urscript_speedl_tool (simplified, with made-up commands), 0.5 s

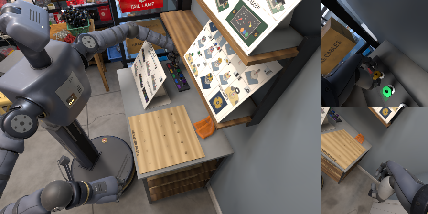R -177 730 164, 0 100 1, 93 0 38, 11, tips 17 28 107, 17 66 108, 6 43 74, -10 40 66, -21 39 60. L 110 1008 1120, 2 99 -14, 13 -14 -98, 30, tips 15 -24 125, 23 -70 125, 6 -69 125, -10 -40 66, -22 -39 60. Base. Camera 1082, -1 81 58, 100 1 0

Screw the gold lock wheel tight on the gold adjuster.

right: speedl(in_tool([0.000, 0.000, 0.000, 0.00, 0.00, 0.00]), a=5)
right: rq_move(224)
right: set_thumb([0.000, 0.000, 0.000])
right: set_index([0.000, 0.000, 0.000])
right: set_middle([0.000, 0.000, 0.000])
right: set_ring([0.000, 0.000, 0.000])
right: set_little([0.000, 0.000, 0.000])
left: speedl(in_tool([-0.001, -0.001, 0.007, 0.01, 0.08, -0.50]), a=5)
left: rq_move(174)
left: set_thumb([0.000, 0.000, 0.000])
left: set_index([0.000, 0.000, 0.000])
left: set_middle([0.000, 0.000, 0.000])
left: set_ring([0.000, 0.000, 0.000])
left: set_little([0.000, 0.000, 0.000])
set_base([0.000, 0.000, 0.000])
